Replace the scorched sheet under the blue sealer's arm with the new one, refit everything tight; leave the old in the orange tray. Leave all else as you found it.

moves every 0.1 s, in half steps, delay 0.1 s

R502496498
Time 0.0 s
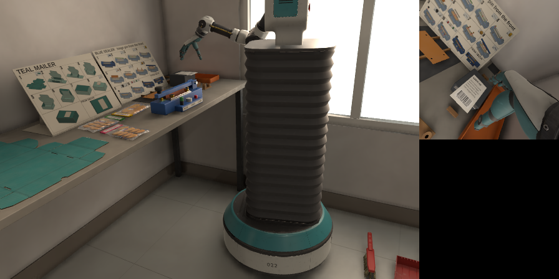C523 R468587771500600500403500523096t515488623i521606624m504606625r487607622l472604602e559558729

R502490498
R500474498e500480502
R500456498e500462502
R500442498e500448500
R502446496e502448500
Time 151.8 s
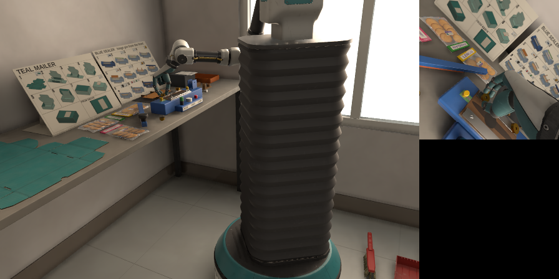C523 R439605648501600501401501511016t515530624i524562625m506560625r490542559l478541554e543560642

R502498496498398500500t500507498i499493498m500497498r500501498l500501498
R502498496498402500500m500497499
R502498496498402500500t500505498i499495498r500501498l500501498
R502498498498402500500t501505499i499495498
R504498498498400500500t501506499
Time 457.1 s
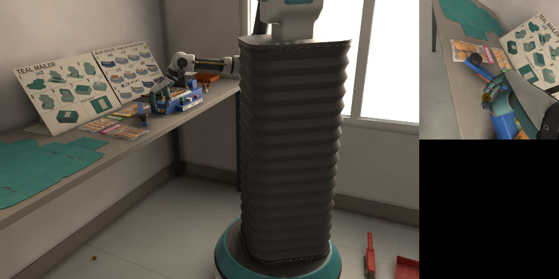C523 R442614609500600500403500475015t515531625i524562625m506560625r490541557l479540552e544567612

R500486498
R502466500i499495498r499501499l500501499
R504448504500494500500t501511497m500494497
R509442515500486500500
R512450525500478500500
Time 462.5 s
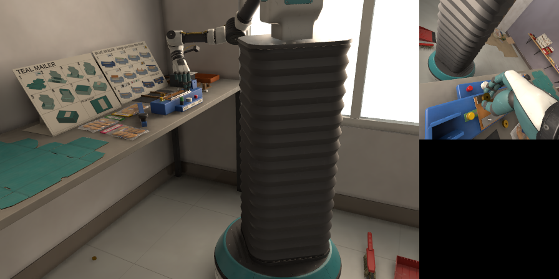C523 R466605666500600500528500404015t516531625i524562625m507560625r490543556l478542551e528541664

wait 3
R502498498t501525491i498489497m499488495r500499501l501499501
R502500498t502526490i498488496
Rt500509498i499496499m500496499r500500501l500500501
R500498496t500498500i500502500m500502500r500501499l500501499
Rt500496500i500504500m500504500
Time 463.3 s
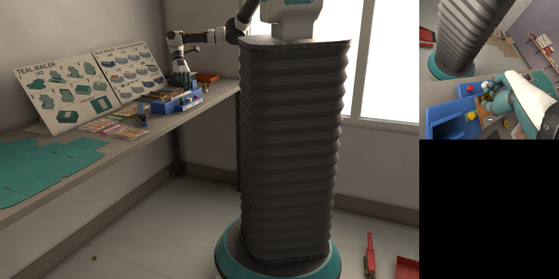C523 R466605666500600499528499404015t516531625i523562625m506559625r490543557l478542552e528541664

Rt500495500i500505500m500506500
R502498498
Ri501500500
Ri500499500m500502500r500498503l500500503
Ri500499500r500497504l501498505
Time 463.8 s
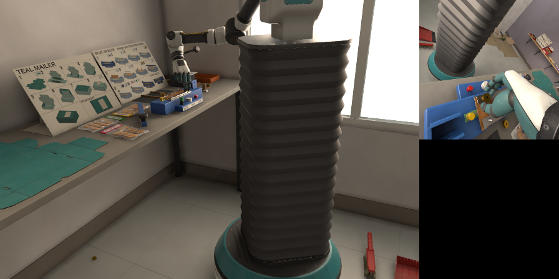C523 R466606666500600499528499404025t516526625i524566625m506566625r490543556l478542551e528541664

R504494498t500501499i500501500r500498506l501497505
R506492501t500506499i500496500m500496500r500499508l501498507
Rt500513497i499495499m500495499r500500505l500499504
Rt499504500i500496500m500496500r500500504l500500503
Rt501514495i499494498m500494497r500500499l500500499
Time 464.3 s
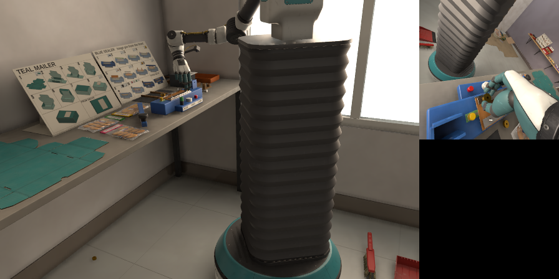C523 R466605667500600499528499404017t515531624i523562625m506563625r490540566l479539559e529541665

Rt503525490i499490496m499489494r500500497l501500497
Rt503526490i498490496m499489495
R502494496500506500500i498490497m499489496r500500497
R502494496500544500500m500489496r500500497l501500498
R502496496500584500500t502523491m500490496l500500498
R502496496500604500500t501518494i499492498m500492497r500500497l500500498
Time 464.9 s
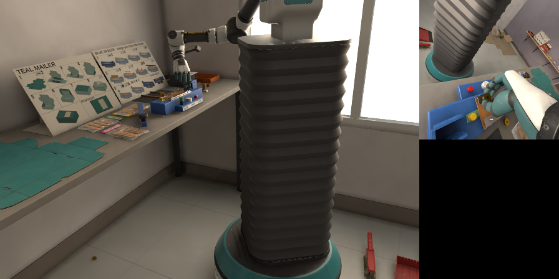C523 R466605667500600500510500401013t516533624i523561625m505561624r490540561l479539555e536538671

R502496496500604502500t501514495i499495498m500494498r500501497l500500498
R500496498500594502500t501512496i500496498m501495498l500501498
R500496498500582502500t501509498i500497499m501496499r500501498l500501498
R500496498500576500500t501507498
R500496498500570500500t501509498i499496499m500494498r499501498l500501499
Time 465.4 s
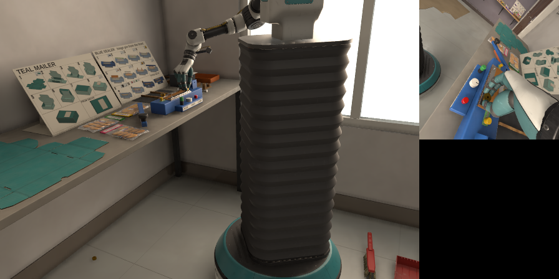C523 R466605667500600500435500424015t515533624i524562625m506563625r490541558l479540552e554523684

R500498498500564502500l500501499
R500498498502560502500t501507498m500495498r500501499
R500496498502560502500i499497499r500502499l500501499
R498496498500562500500t501506498m500496498
R498496498500564500500t501504498i499497499
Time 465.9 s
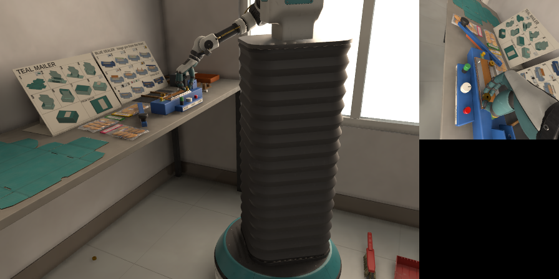C523 R466605667500600500405500468015t515533624i524562625m507563625r490543556l478542551e563526682

R500496498500566500500
R500496498502572502500t501506498r500500501
R500498498502590500500t501510498i499495499m499494498
R500498498502606500500t501514496i498492498m499492497
R498496500502614500500
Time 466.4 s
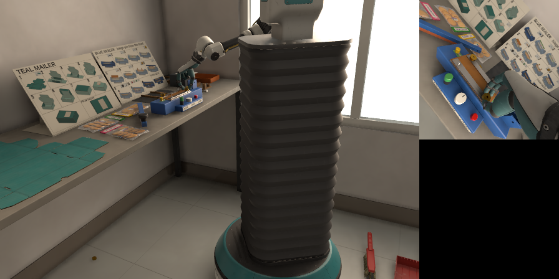C523 R466605667500600500406500534015t516533623i524562625m506563625r490543556l478542551e568545665

R498498500502614500500t501514495i498491497r500500499
R500498500502616498500t500509497i499494498m500496498
R500498500502614498500t500506498i499496499m500497499
R502496500500614498500t500502500i500499500m500499500r500500501
R502496500500588498500t500499500i500502500m500502500
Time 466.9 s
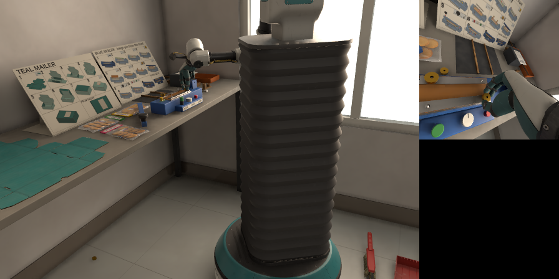C523 R466605667499600500477500597015t516532624i524562625m506561624r490543556l478542551e551562638

R502496500502508498500t500497500i500505500m500504500
R502498500502432498500t500495500i500507500m500507500r500499501l500499501
R504498500500394500500t500494500m500507500r500498503l501497503
R504496498500384500500t499495500m500504500r500499503l500499504
R500494496500382502500t499498500r500497504l501498504
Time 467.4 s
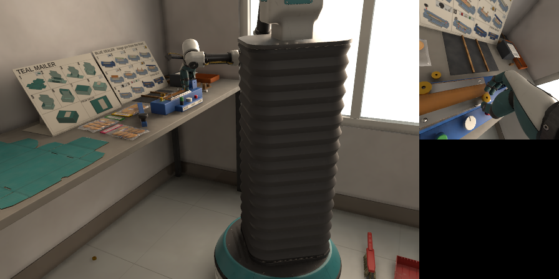C523 R466605667501600500455500589028t516525624i524569625m506569625r490542558l478540552e561558648

R499496494500382502500m501500501r500499506l501499506
R499496494498382502500l501499504
R499496494498386500500
R499494494498402502500r500500502l500500501
R499494494498420502500l500500501
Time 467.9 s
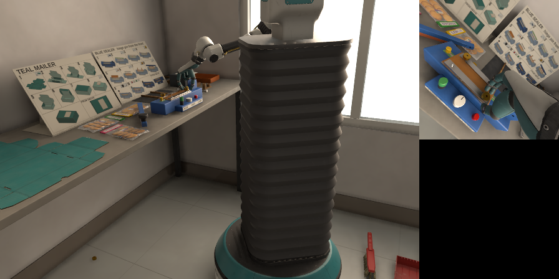C523 R466605667501600501401500513030t515524624i524569625m507569626r490540565l479539558e567535675

R500496496498428502500
R498496496498432500500
R498496498500438500500
R498494496500440500500
R500496496500440500500
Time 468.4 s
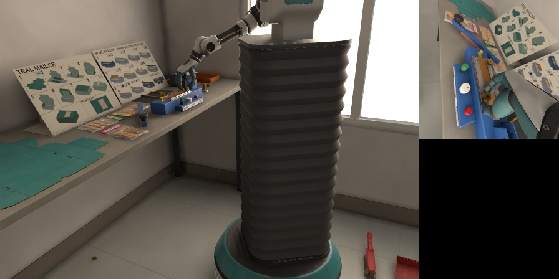C523 R466606667500600501410500456030t515524624i524569625m507569626r490540566l479539559e559522684

R500496496498436500500
R498494496498430500500
R498494496498428500500
R498494496500420500500
R500496496500408500500
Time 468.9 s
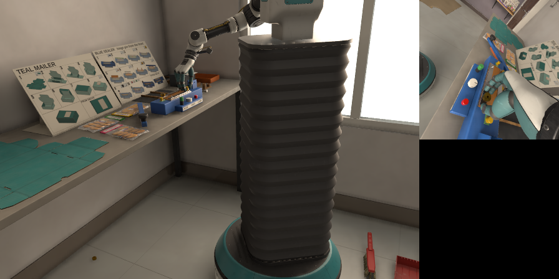C523 R466605667500600500448500414030t515524624i524569625m507569626r490540566l479539559e549529680

R500498496500398500500t500504500i500495500m500495500
R500498496500392498500
R498496496500434498500t500504500i500495500m500494500
R498496496500516498500t500503500i500496500
R504498502502580498500t500503500
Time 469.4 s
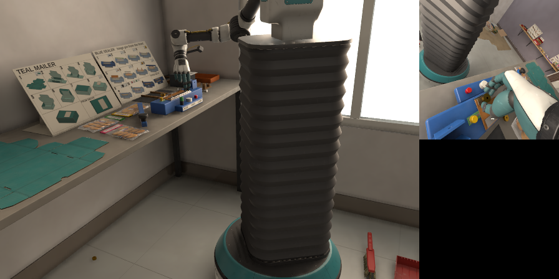C523 R466605666499600499515499401021t515528624i524564625m507564626r490540566l479539559e534539669

R508498503502602498500m499498499
R506496501500600500500t501513496i499494498m499493497r500500498l500501498
R502496498500590502500t502522493i498489496m499488495r500500497l501500497
R498496498500580502500t502519493
R498498498500574500500t501516495m500487495r500500497l501501497
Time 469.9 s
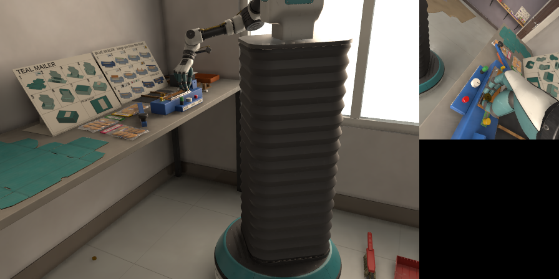C523 R467605667500600500441500419013t516534623i524561625m506563626r490540564l479539557e553524683

R498496500500568500500t501514495i499492497r500500497l501500498
R498496500502562502500t500512496i499493498m499489496l500500498
R498498500502560502500t500510496i499494498m499490496r500500497l500500498
R500496498500560502500t499509498i499495499m499491497l500500498
R500496500500562502500t499507498i499496499m500493497r500501497l500501498
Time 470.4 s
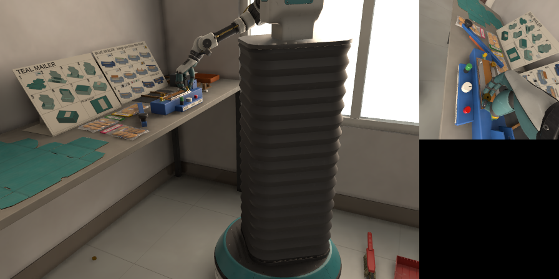C523 R466605666500600500407500463014t517533623i524561625m506562626r490540560l479539554e562525682

R500498500502566500500m500492497l500501498
R500498500502568500500t498505498i499497499m500493497
R500498500502582500500t498503499i499498500m499494498r499501499l500501499
R500498500502598500500t498503499i499499500m499495498
R502498500502610500500t498504499m499494498r499502500l500501500
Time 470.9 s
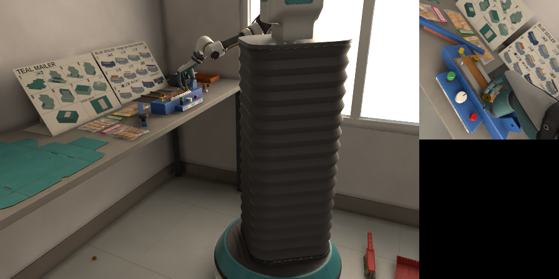C523 R466605667500600499403500524015t516531624i524561625m506563626r490541557l479541551e569542668

R500496498502616500500i499497499r500501500
R500496498502616498500t499502500i499497499m500498499
R500498498500616498500i499498499r500500501l500500501
R500498498500614498500t500501500i500499500m500499500
R500498498500614498500t501501499i500501500m500501500r499500500l500500499
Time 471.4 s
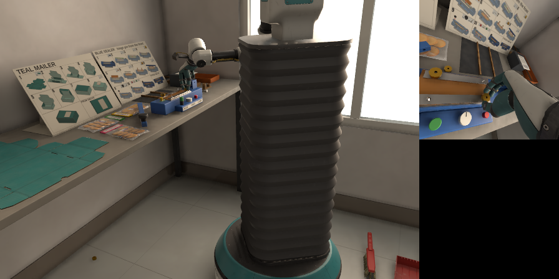C523 R466605667499600499467500594016t514530624i524562625m506560625r490542558l478542552e554562640

R500496496502582498500t502498499i500503500m500503500r500500499l500500499
R498496498502540498500t502498500i500503500m500503500
hold
Rt501500500
Rt500501500i500501500m500502500r500500503l500500502
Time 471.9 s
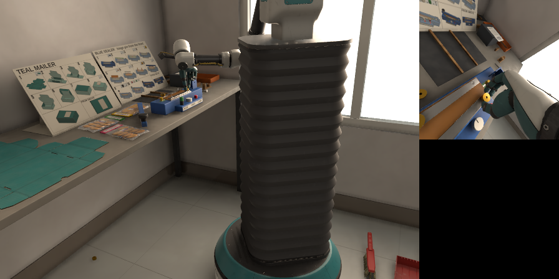C523 R466605667500600500514500599021t515528624i524565626m506564625r490542557l478542551e543563634

R502498498500486500500t500497500i500504500m500506500r500499504l501498505
R500498498500448500500r500499503l501499503
R500498498500410500500r500497504l501498505
R502496500500388500500t500498500r500498504l501499504
R502496498500384500500
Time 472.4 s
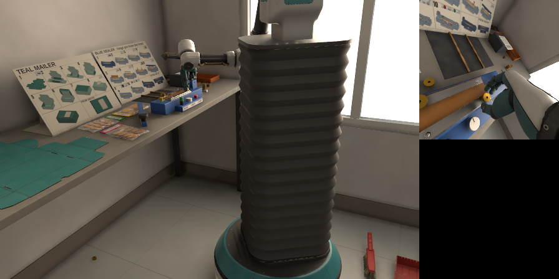C523 R466605667501600500473500596029t515525624i524569626m506569625r490540562l479539556e556561643

R502496498500384502500l500500502
R500498496500384502500r500501501
R498498496498384500500r500501501
R498496496498388500500r500501501
R498494496498404502500
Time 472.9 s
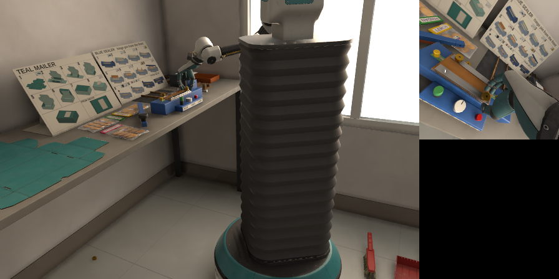C523 R466605667501600501405500530030t515525624i524569626m506570625r490540565l478539559e568539671

R498494496498420502500
R498496498498430502500
R498496500498434500500
R500498500500438500500
R498496498500440500500
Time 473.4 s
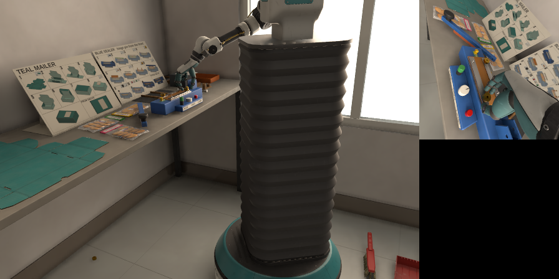C523 R466605667500600500406500465030t515525624i524569626m506570625r490540566l478539559e561524683

R500496498500440500500
R498494498500436500500
R498496498500432500500
R498496496498428500500
R500496496498418500500
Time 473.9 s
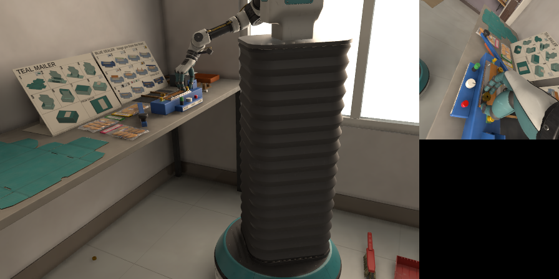C523 R466605667499600501438500422030t515525624i524569626m506570625r490540566l478539559e551526682

R500496496500408498500
R500496496500398498500t500504501i500495500m500495500
R500496496500392498500
R500496496500434498500t500504500i500494500m500495500
R500498496502516498500i500498500m500499500
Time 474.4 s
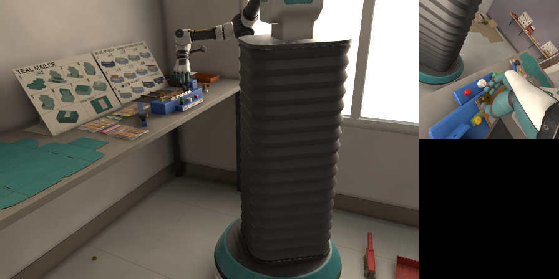C523 R466605667499600499514499401023t515528625i524565626m506565625r490540566l478539559e532539668

R504498500502580498500t501511497i499494498m500496498r500500499l500500499
R508496501500602500500t502520493i498490496m500491496r500500497l501500497
R506496499500600500500t503529489i498486495m500487494
R502496496500590500500r500500497
R500496496500580500500i498487495m499487494r500500497l501501498
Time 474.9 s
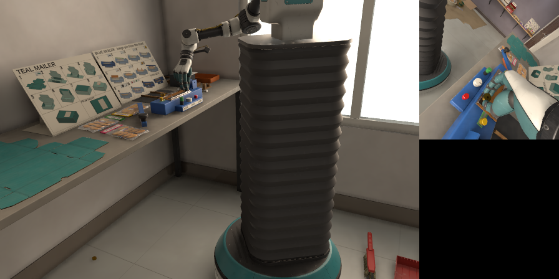C523 R466605667500600500452500412013t513534623i524561625m506563624r490540563l479539557e550527681

R500496496500574500500t505523491i498488496m499487495l501500498
R500496498500568502500t505519493i498490497m499489496r500500497l500500498
R498496498500564502500t505516494i498492497m500492497r500500497l500500498
R498496498500560502500t504513496i498493498m500493497l500500498
R500496496500560502500t503508498i499495499m500496499r500501497l500501498
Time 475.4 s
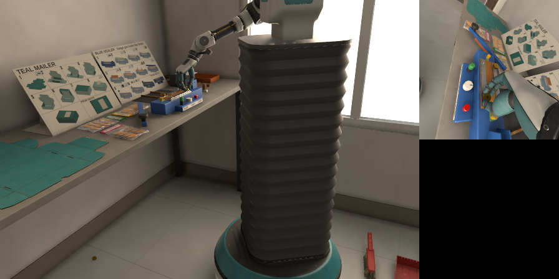C523 R466605667500600500411500454013t515533623i524561625m506562624r490540559l479540554e560523684

R500496496500562500500t502505499i499497499m500497499l500501498
R498496496502566500500t501504499
R498498496502568500500r499501499l500501499
R500498498502582500500i499495499r499502499
R500498498500598500500t502508498i499494498m500496498
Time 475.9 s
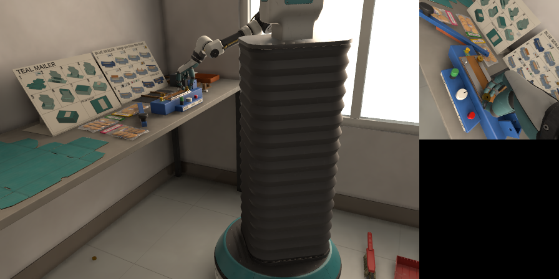C523 R466605667500600500400500508015t515532624i524562625m506562625r490541556l478541551e568537673

R500498498500610500500t502510497i499493498m500495498
R500498498502614500500t501510497
R500498500502616498500
R500498500502616498500t501509498i498494498m500497499
R500498500502614498500t500504499i499497499m500499499
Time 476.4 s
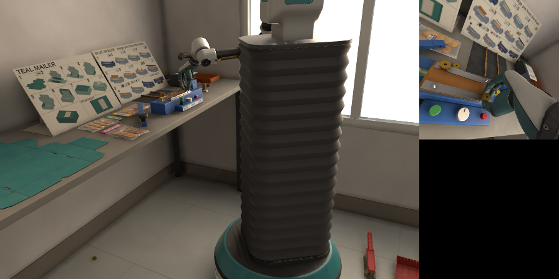C523 R466605667499600500441500580014t516532624i524562625m506561624r490542556l478541551e563557650

R500498500502612498500t500500499i500501500m500501500
R502496498500552498500t500498500i500503500m500503500
R502496498500466498500t500497500i500505500m500505500
R504496500500406500500t500494500i500507500m500507500r500498502l500499502
R504496498500388500500t500494500m500505501r500498506l500499503
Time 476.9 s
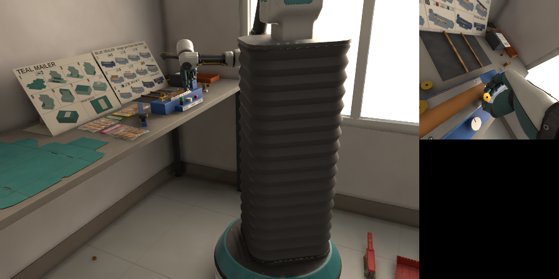C523 R466605667501600500482500598021t516529624i524565625m506565624r490542556l478541551e554561641

R502496498500384502500t499495500i500503500r500500505l501497504
R498496496500382502500t500498500r500500503l501499505
R499496494500382502500r500500502
R499496494498382500500m501500500r500500502
R499496494498394500500r500500502l500500502
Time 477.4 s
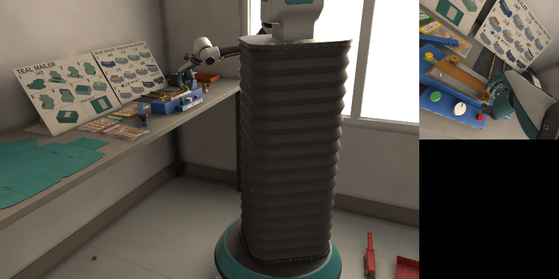C523 R467605667500600501408500540030t515524624i524569625m506569625r490541562l479539557e569542669

R499494494498412502500r500500502
R499494494498424502500r500500502
R498496496498430502500r500500502l501500501
R498496498498436500500
R498496498500440500500r500499501
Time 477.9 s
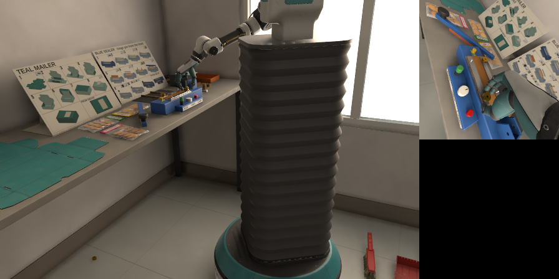C523 R466605667500600501403500476030t515524624i524569625m507569625r490541565l478539559e564527681

R498494498500440500500
R498494498498438500500
R498494496498432500500
R499496494498430500500
R501496494500424500500
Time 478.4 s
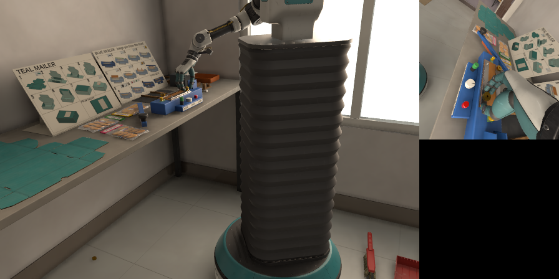C523 R466605667500600500433500426030t515524624i524569625m507569625r490540566l479539559e552525683

R500496496500414500500
R500496498500404500500t500503500i500496500m500496500
R498496498500394500500
R498496496500402498500t500503500i500496500m500495500
R500496496500472498500t500503500i500496500m500496500
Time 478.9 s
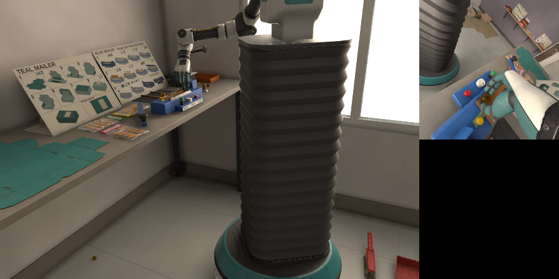C523 R466605667499600499506499400025t515526624i524566625m507566625r490540566l479539559e533539669

R502498498502552498500
R506498503502596498500t500499500i499500500m499500500
R506496501500604500500t500511498i499495499m499494498r500500499l500500499
R504496500500596500500t499503500i500499500m500499500r500500501l500500501
R500496498500586500500m500501500l500500501
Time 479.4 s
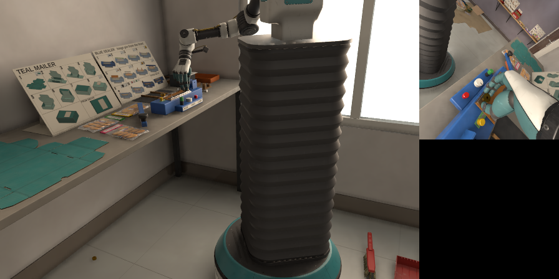C523 R466605667500600500459500409017t515531623i523562625m506563625r490540565l479539559e549528680

R498498498502578500500t501507498i499496499m500493497r500500499l500500499
R498498498500572502500t503521492i498489496m499487494r500500497l500500497
R500498498500566502500t503527489i498486495m499484493l501500497
R500498498500560502500t503523491i498488496m499487495r500500497l501501497
R500498496500558502500t502521492r500500497
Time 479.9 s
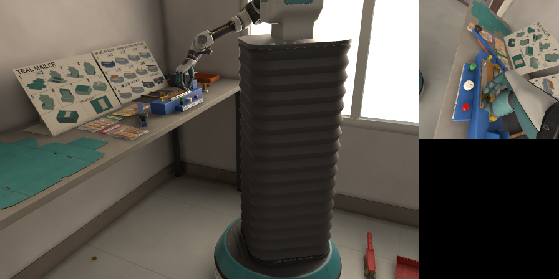C523 R466605667501600500414500450013t515534623i524561625m506562625r490540563l479539557e559522684

R500496498502560502500t502519493i498489496l501500498
R500498498502564500500t501516495i498491497m501490496r500500497l500500498
R500498498500568500500t501513496i498493498m501492497l500500498
R500498498500574500500t500508498i498495499m501494498r500501497l500500498
R500498498500590500500t500506498i499496498m500495498r500501497l500501498
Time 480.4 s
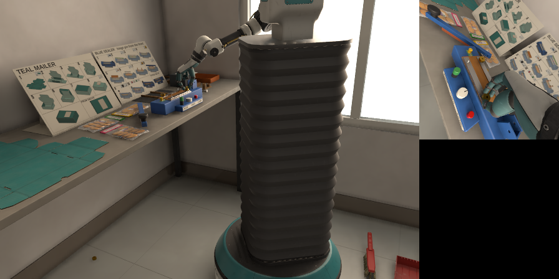C523 R466605667500600500400500502013t515533623i524561625m506562625r490540559l479540554e568534675

R498498498502606500500t500503499i499497499m500497499l500501498
R498498498502614500500t499502500r500501499
R500498500502616500500t499505499i499496499r500502499l500501499
R500500500502614498500t500510497i499494498m500495498
R500500500500614498500t500507498i499496499m500497499r500501500
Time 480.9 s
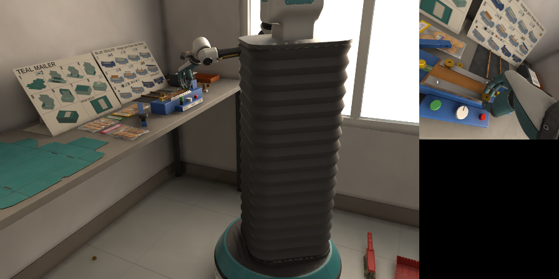C523 R466605667499600500441500581015t515531624i524562625m506561625r490542557l478541552e560559647

R502500498500614498500t500502500i499500500m500499500r500499500
R502498498502600498500t500498500i500502500m500502500l500499500
R502498498502562498500t500498500i500503500m500503500r500499500
Rm500503500
hold
